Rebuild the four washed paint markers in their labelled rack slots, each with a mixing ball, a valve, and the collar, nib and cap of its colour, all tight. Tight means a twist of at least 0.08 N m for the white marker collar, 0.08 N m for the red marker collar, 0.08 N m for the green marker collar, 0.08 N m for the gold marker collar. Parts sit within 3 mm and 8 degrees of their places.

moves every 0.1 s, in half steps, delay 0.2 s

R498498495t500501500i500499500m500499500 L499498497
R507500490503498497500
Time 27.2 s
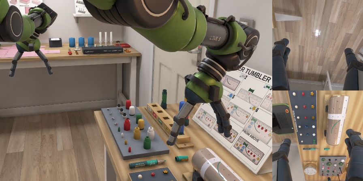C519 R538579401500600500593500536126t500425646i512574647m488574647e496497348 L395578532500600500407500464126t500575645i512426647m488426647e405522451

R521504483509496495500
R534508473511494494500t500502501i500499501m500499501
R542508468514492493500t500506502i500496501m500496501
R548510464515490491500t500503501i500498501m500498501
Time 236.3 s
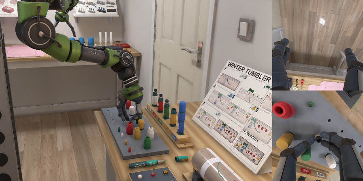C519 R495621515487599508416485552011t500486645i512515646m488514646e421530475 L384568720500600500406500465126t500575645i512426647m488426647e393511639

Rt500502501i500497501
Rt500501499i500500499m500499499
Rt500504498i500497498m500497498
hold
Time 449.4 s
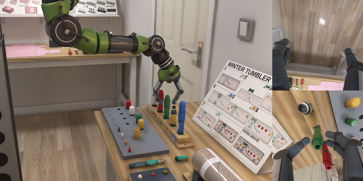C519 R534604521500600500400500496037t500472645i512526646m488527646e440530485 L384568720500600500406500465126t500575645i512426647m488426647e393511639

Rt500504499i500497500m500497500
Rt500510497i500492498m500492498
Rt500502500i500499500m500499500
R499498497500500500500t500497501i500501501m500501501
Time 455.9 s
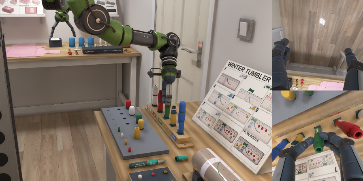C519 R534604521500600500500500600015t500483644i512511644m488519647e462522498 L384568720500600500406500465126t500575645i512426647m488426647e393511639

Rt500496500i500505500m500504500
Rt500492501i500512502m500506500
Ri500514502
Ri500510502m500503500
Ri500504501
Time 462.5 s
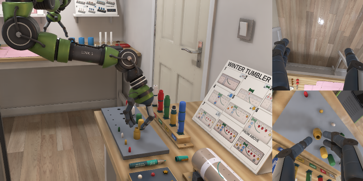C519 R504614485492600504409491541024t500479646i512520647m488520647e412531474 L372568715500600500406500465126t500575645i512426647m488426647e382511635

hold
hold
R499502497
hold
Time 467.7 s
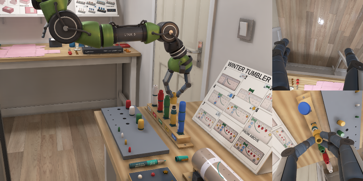C519 R539590504490599501401490496008t500487645i512514647m488512646e443526481 L372568715500600500406500465126t500575645i512426647m488426647e382511635

hold
hold
R499502497
R499506497
R499512497
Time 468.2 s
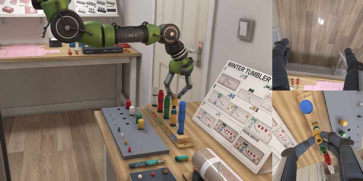C519 R540591505490599501401490496008t500487645i512514647m488512646e444526482 L372568715500600500406500465126t500575645i512426647m488426647e382511635

R499514497498500499500
R497514497
R497512497
R497510497
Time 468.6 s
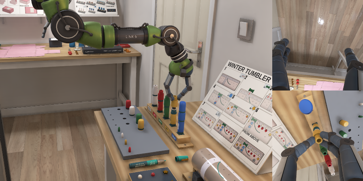C519 R540593505490599501401490496008t500487645i512514647m488512646e445526482 L372568715500600500406500465126t500575645i512426647m488426647e382511635

R497508497
R499506497
R500508496
hold
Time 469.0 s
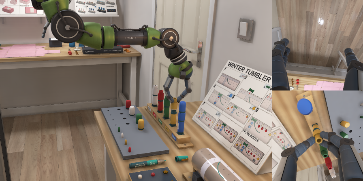C519 R539595505490600500401490496008t500487645i512514647m488512646e445526482 L372568715500600500406500465126t500575645i512426647m488426647e382511635

hold
hold
hold
hold
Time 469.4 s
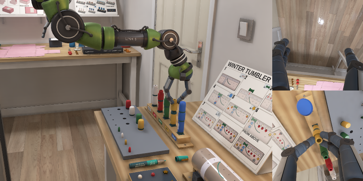C519 R540596504490600500401490496008t500487645i512514647m488512646e445526482 L372568715500600500406500465126t500575645i512426647m488426647e382511635

hold
R498502499
R498506499
R499508497
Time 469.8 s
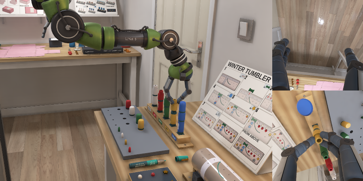C519 R540596504490600500401490496008t500487645i512514647m488512646e445526482 L372568715500600500406500465126t500575645i512426647m488426647e382511635

R499506497
R499504497
hold
Rt500507498i500491497m500493497
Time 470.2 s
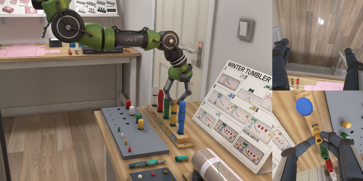C519 R540597504490600500401490496008t500487645i512514647m488512646e445526482 L372568715500600500406500465126t500575645i512426647m488426647e382511635

Rt500508497i500490496m500492496
Rt500509497i500489496m500491496
Rt500510496i500489495
R499502497500508500500
R498502495500516500500
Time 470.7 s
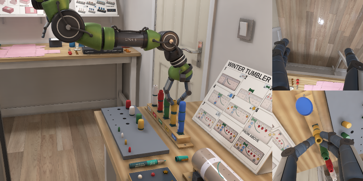C519 R540597505490600500401490496008t500487645i512513646m488512646e445526482 L372568715500600500406500465126t500575645i512426647m488426647e382511635

R498502495500528500500
R497502497500538500500
R497502497500544500500
R499502497500546500500
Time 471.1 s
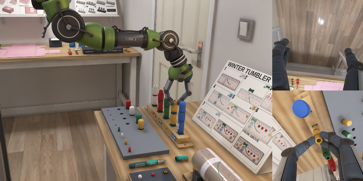C519 R540598504490600501401490507008t500487645i512513646m488512646e445525482 L372568715500600500406500465126t500575645i512426647m488426647e382511635

R498502495500548500500
R498502495500548500500
R498502495500548500500
R498502495500546500500
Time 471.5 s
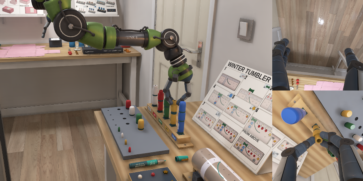C519 R540598504491600504406490533008t500487645i512513646m488512646e446525483 L372568715500600500406500465126t500575645i512426647m488426647e382511635

R497502497500546500500
R497502497497546501500
R499502497497548501500
R500502496500546500500
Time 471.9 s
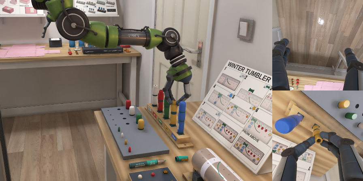C519 R540598504492599507419490557008t500487645i512513646m488512646e448524485 L372568715500600500406500465126t500575645i512426647m488426647e382511635

R498500495500540500500
R498500495500530500500
R497502497500518500500
Rt500508497i500490496
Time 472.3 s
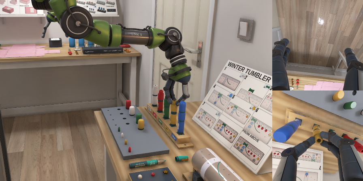C519 R540598504494600508436490576008t500487645i512513646m488512646e451523486 L372568715500600500406500465126t500575645i512426647m488426647e382511635

R499502497500504500500t500509497i500489496
Rt500510497m500490496
hold
R497502497
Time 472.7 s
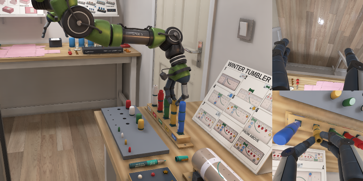C519 R540598504495600508441490580008t500487645i512513646m488512646e452523486 L372568715500600500406500465126t500575645i512426647m488426647e382511635

R497502497500508500500
R497502497500516500500
R497502497500530500500
R497502497500540500500
R495502496500546500500
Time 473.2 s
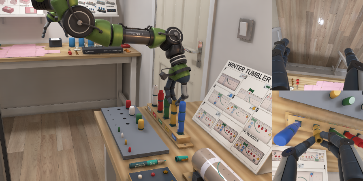C519 R540598504495600509444490582008t500488645i512514646m488512646e452522487 L372568715500600500406500465126t500575645i512426647m488426647e382511635

R495502496500548500500
R495500496500548500500
R497500497500548500500
R497500497499548502500
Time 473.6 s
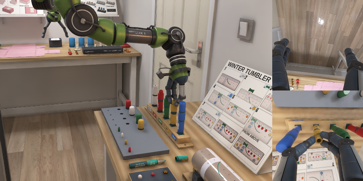C519 R539598503497600510466490594008t500488645i512514646m488512646e455521488 L372568715500600500406500465126t500575645i512426647m488426647e382511635

R497500497499548502500
R497500497500550500500t500507497i500490496m500491496
R496500498500550500500t500506498m500492497
R496500498500548500500i500491496m500493497
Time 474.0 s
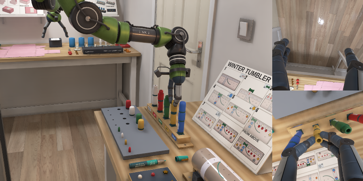C519 R539598503500600510495490599008t500488645i512514646m488512646e458519489 L372568715500600500406500465126t500575645i512426647m488426647e382511635

R497500497500548500500m500492497
R497500497502548501500t500506498m500493497
R497500497502548501500
R497500497500548500500
